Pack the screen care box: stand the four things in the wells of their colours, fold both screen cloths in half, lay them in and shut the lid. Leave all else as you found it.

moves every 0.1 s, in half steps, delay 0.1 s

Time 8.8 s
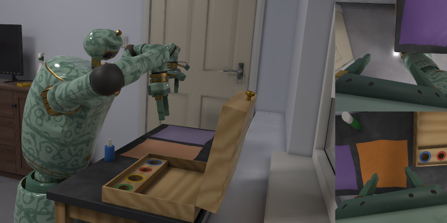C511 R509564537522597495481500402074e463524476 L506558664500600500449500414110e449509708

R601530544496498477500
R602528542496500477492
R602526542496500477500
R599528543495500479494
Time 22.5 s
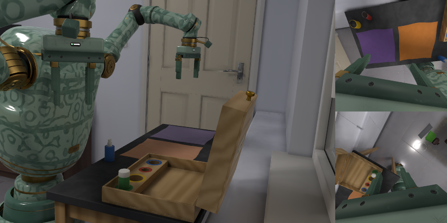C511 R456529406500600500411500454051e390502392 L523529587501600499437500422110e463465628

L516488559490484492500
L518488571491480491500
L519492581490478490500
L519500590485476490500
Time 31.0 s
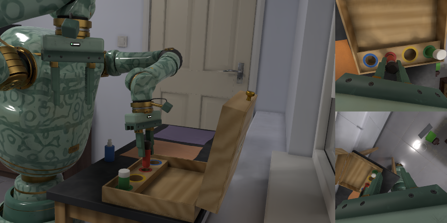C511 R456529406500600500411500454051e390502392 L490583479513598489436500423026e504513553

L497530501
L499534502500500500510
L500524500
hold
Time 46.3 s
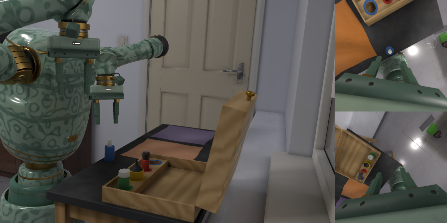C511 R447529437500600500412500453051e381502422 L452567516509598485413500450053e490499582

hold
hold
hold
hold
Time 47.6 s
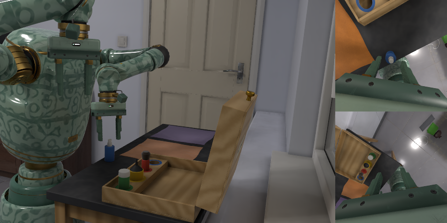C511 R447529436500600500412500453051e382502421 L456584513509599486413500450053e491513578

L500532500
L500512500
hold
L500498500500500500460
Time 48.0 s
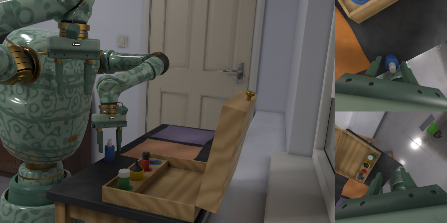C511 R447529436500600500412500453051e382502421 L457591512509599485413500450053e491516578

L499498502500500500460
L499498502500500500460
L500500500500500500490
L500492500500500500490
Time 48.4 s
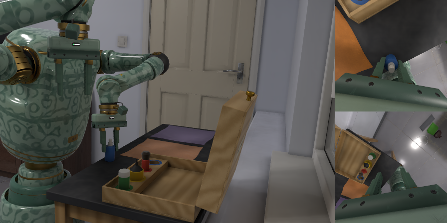C511 R447529436500600500412500453051e382502421 L457590512509599485413500450032e491516578

L506460497498500499490
L516426493e502458513
L538422484
L563440473
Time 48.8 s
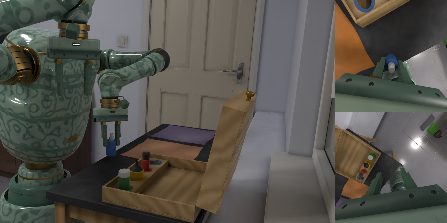C511 R447529436500600500412500453051e382502421 L459580511509598484413500450032e492509580

L579464464
L586480460
L591490459
L593492460499498497500
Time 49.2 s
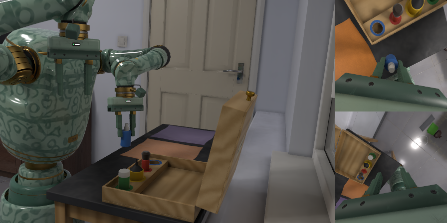C511 R447529436500600500412500453051e382502421 L478573503508599485413499450032e492510581

L590496460
L582500463
L560510474499500497500
L533520486
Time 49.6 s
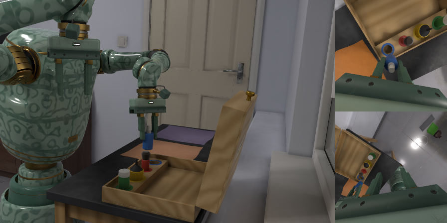C511 R447529436500600500412500453051e382502421 L493573496508599485414499450032e490514577

L513518493
L502510496
L498504499
hold
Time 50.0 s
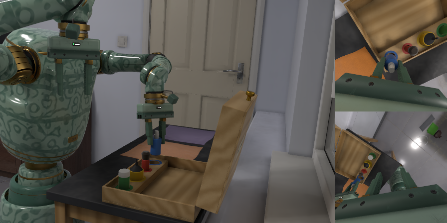C511 R447529436500600500412500453051e382502421 L496576495509599485413500450032e490516576

hold
L499498502
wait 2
L497520501
L496540500
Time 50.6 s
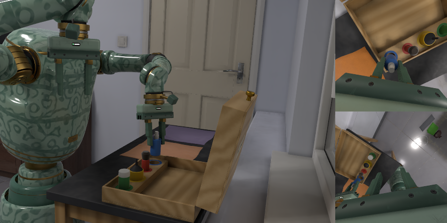C511 R447529436500600500412500453051e382502421 L496578495509599485413500450032e490517576

L496544500
L497534501
L499532502
L500532500500500500510
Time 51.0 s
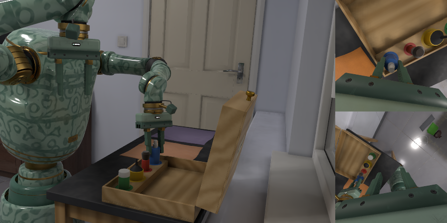C511 R447529436500600500412500453051e382502421 L495585495509599485413500450032e490522575

L500520500
hold
L499500502
hold
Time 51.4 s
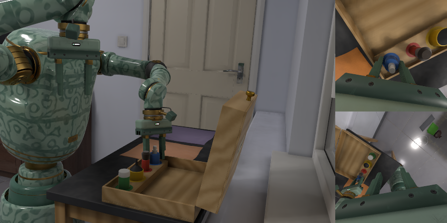C511 R447529436500600500412500453051e382502421 L495589495509599485413500450042e490524575

hold
hold
R511510542500508500500 L500452500
R524522586502514501500 L500410504
R530526608503518499500 L501396523500504500500
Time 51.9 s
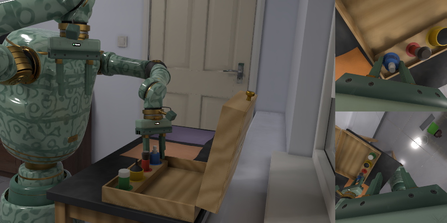C511 R449531442500600500410500457051e386502422 L495583495509598485413500450042e490519576

R531526606503518499497 L504416548500508500500
R531528606504518500500 L506446576500514500500
R532528609504518500500 L510478599502518501500
R532528609504518497500 L510496610502522501500
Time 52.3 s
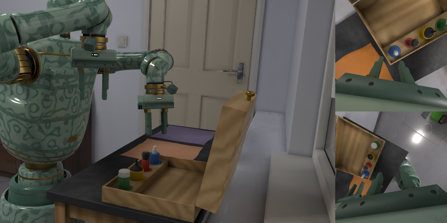C511 R455537464499600502405500468048e401504424 L496569506508598484410500456042e496512591

R530528608504518497500 L510500615502522501500
R531526606505518498500 L508500614503522499500
R531526606504518500497 L508500614503522499500
R531528606504518500497 L508500614502522501500
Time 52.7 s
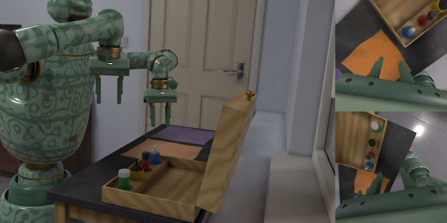C511 R462542486500600504402501481047e419508431 L499568529506598484404501471042e499513614

R532530609503518499500 L508500614504520502500
R532528609504518497500e585532565 L508500614504520500500
R533528607505518498500e580532571 L508500614503522499500
R531528606505518498500e571532573 L511500613502522501500
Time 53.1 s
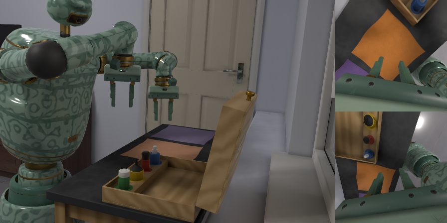C511 R469549511501600507400501495045e436513444 L501568556503599484401501488042e494515637

R531528606504518497500e566528579 L511500613502522501500
R531528606504518497500e559528583 L508500614504520500500
R531528606504518497497e553526586 L508500614504520500500
R534528605503518499497e548526592 L509500612503522499500
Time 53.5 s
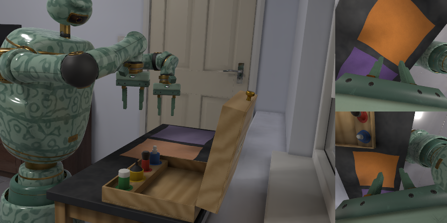C511 R474555530502600509400501507045e449518462 L502568576501599484400501501042e484517658

R534528605503518499500 L511500613503522499500
R533528607504518497500 L510500615503522499500
R533528607504518497500 L508500614504520502497
R533528607504518497500 L509500612504520502500
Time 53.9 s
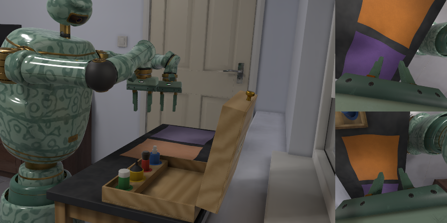C511 R482561555502599510402500521042e456522482 L505568602498599485402501519042e469519673

R534528605504518497500 L511500613503520499500
R532528604505518496500e505522603 L511498613503522499500
R530526599504516497500e498516599 L509498605503520499500
R520518563504510497500e497504564 L505498566503512499500
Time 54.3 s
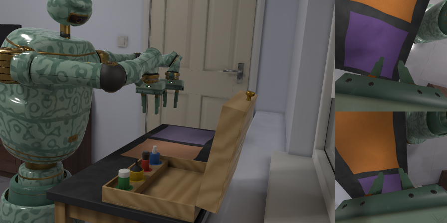C511 R487566574504599512405500532042e457525503 L507568623496599486405500532039e455519682

R508506523
L500498500
hold
L499500502
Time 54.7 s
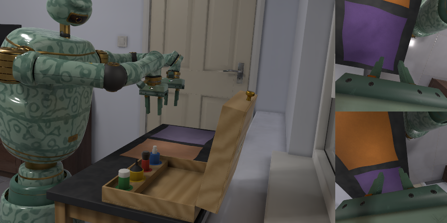C511 R489568579505599513406500535042e457525506 L507568628495599487406500535039e454519682

hold
R499498502
hold
R501500503
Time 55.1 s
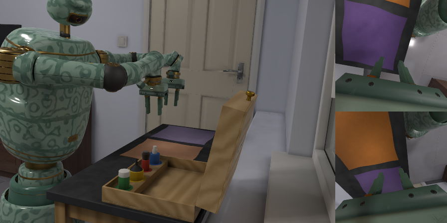C511 R489568580505599513406500535042e457525506 L507568629496599487406500535039e454519682

R500500500
hold
hold
B501501500
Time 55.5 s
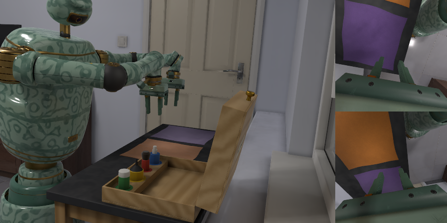C511 R489568580505599513406500535042e457525506 L507568629496599487406500535039e454519682

B504504500
B509508500
B514511500
B518514500
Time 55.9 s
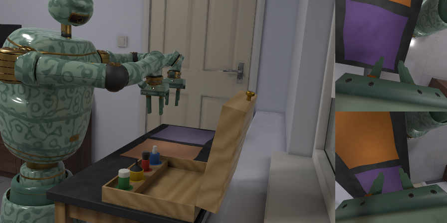C511 R492568581505599513406500535042e461525508 L510568630496599487406501535039e458519684

B521517499
B523518499
B524519500
B524519500
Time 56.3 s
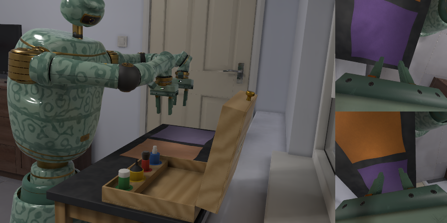C511 R503568584505599513406500535042e473525512 L521568633496599487406500535039e469519688

B522518499
B519515499
B515512500
B511509500
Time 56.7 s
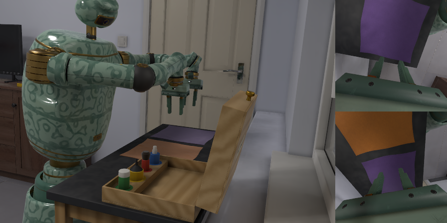C511 R514568588505599513406500535042e482525515 L532568637495599487406500535039e479519691

hold
hold
hold
L498498499
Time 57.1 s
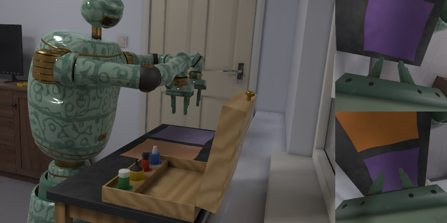C511 R516568588505599513406500535042e484525515 L534568637495599487406500535039e481519691

hold
hold
hold
R496534500503500499500 L498534499505500498500
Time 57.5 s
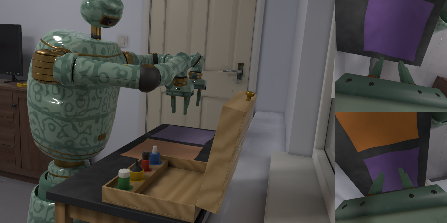C511 R516568588505599513406500535042e484525515 L534568637495599487406500535039e481519691

R496570500505502498500 L500572500509502496500
R495588497505502498500 L499590497512502495500
R495584497506502497500e492550482 L498586499512502495500
R492578498 L498586499510502494500
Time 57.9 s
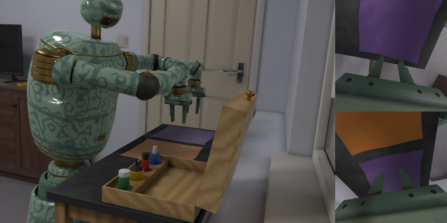C511 R515582588506599516407500536042e482536512 L534583637497600494407500536039e483521690

R494572499505500498500 L498582499510502494500
R496562500 L498566499
R498548499503502499500 L498544499
R498526499 L500520500
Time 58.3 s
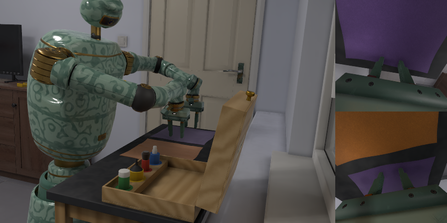C511 R515596588507598519407500536042e480544511 L534598637500600500407500537039e486523688

R498512499500500500497 L500510500
L500510500
R498512499498500499490 L500510500500500500500
hold
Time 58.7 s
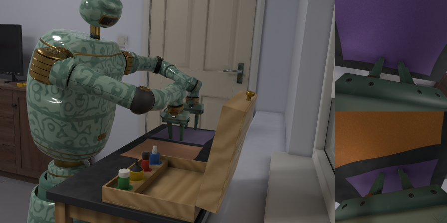C511 R514597588508598520407500537032e480544511 L534598637500600501407500537039e487523688

R501512498500500500509
hold
hold
R498512499497500501500
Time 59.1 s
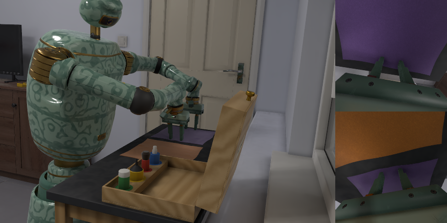C511 R515597588508598520407500537039e480544510 L534598637500600501407499537039e487523688

hold
hold
R497508501500500500490 L500506500498500499490
R497504501500500500490 L500504500496500500490
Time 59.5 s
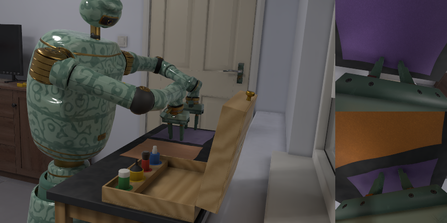C511 R514597588508598520407500537035e480544511 L534598637500600501407499537038e487523688

R503502499500500500490 L502502501496500500490
R503502499500500500490 L503502499497500501490
R501502498501500498490 L501502498498500499490
R501502498501500498490 L500502500498500499490
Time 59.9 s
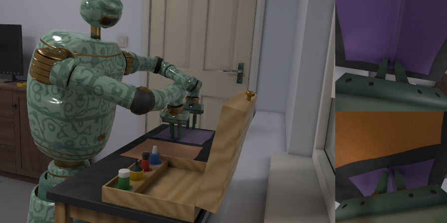C511 R514597588508598520407500537011e480544510 L534598637499600499407499537011e486523688

R500502500503500499494 L499502502497500501494
R500502500503500499495 L500502500497500501494
hold
L500502500497500501500
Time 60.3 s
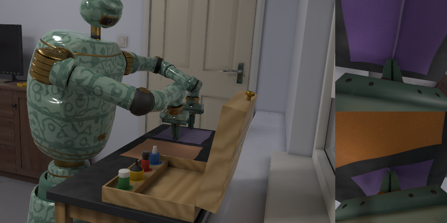C511 R515597588509597522407500537003e480545509 L534598637499600498407500537002e486523689

hold
hold
hold
hold
R501474498 L502472501
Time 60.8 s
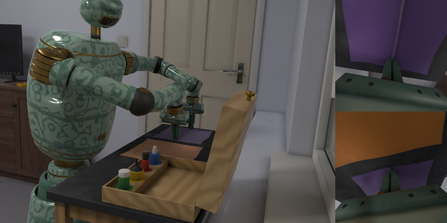C511 R515597588509597522407500537003e480545509 L534598637499600497407500537002e486523689

R504442497 L504442500497500501500
R508414498 L507416499495500502500
R511404497 L509408496491500504500
R513402484 L513404484490500506500
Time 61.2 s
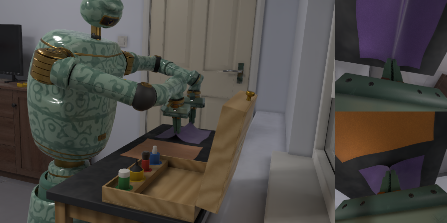C511 R516584588509597522407500537003e483535508 L535586637498600494407500537002e484521690

R515410469500500500500e508450477 L514410471490500506500
R514426446498500499500e504460459 L512424445490498501500
R511444426495498497500e499464443 L511442426490498497500
R511462410493498496500e496470429 L508462411492500498500
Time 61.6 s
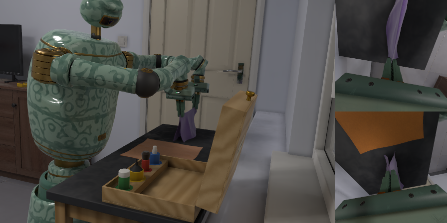C511 R519567580510597522407501537003e484526500 L538568629496599486407502536002e489519687

R510474403493498496500e489480424 L507476404493500496500e556492460
R509482400493500496500 L507482399493498496500
R507484399493500496500 L508482402493498496500
R506486401495498497500 L505484403491500495500
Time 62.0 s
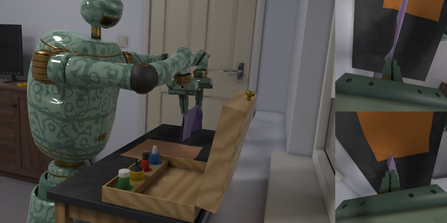C511 R521562559513598517407506536003e481522484 L540563609499598482407506536002e501518677

R508484402495498497500 L506484401491500495500
R508484402493500496500 L506484401493498496500
R508484402493500496500 L505482403493498496500
R508484402493498496500 L505482403492500493500
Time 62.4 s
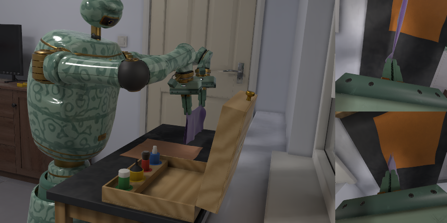C511 R524558536517598513407511535003e475518469 L542560586502597477407510535002e512517665

R507484399493498496500 L506484401492500493500
R505484400493500496500e460492444 L505486400491500495500e537488429
R502486401495500497500 L502486401491498495500
R499490402495500497500 L499488402494498494500
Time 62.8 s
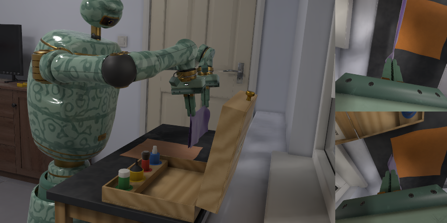C511 R525555515520598510407516533003e466516457 L543557565506596472407515534002e520515650

R496490400494500494500 L498490401494500494500
R491492399 L493492400496500495500
R488494402497500496500 L490494401497500494500
R486496401496500495500 L486496401497500494500
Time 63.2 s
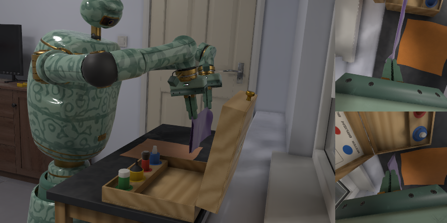C511 R524553494523597507407520533003e455515446 L542555544509595470408519533002e525513632

R483498402496500495500 L483498402497500494500
R483498402497502496500 L483498402497500494500
R480500403498502495500 L484500400497500494500
R480500403498500495500 L484500400497500494500
